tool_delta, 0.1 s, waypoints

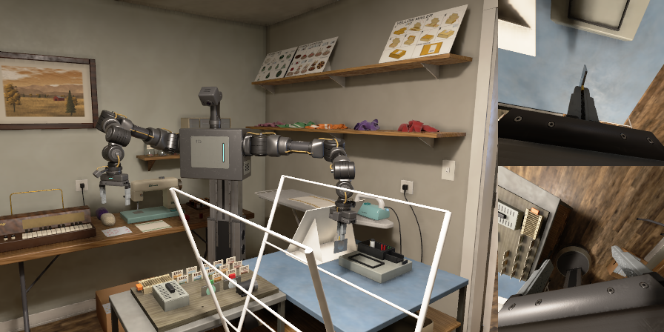R -576 361 1495, 0 100 0, -96 0 28, 110. L 392 505 1452, -4 100 -2, 55 0 -83, 3. Base. Camera 1502, 0 14 99, 100 0 0

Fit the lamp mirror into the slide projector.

R500500500 L597538496500504501497 B500500501
